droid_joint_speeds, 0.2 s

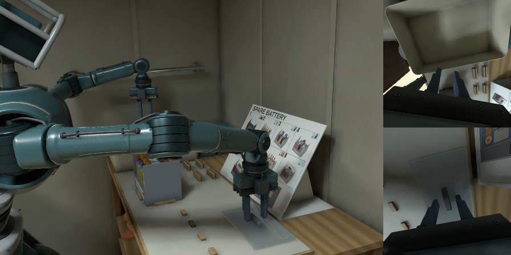R joints 94 25 -113 57 -75 74 -61, 602 -223 825, 0 0 -100, 100 -1 0, 40. L joints 110 68 -97 85 97 -102 -99, 461 443 1000, 0 -1 -100, 90 -44 0, 28. Torso joints 323. Base. Camera 158 -999 1289, 32 92 -23, 94 -34 -5

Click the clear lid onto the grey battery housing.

[-0.07, -0.03, 0.00, -0.06, -0.02, -0.05, -0.02, 0.63, 0.00, 0.00, 0.00, 0.00, 0.00, 0.00, 0.00, 0.75, 0.000, 0.000, 0.000, 0.00]
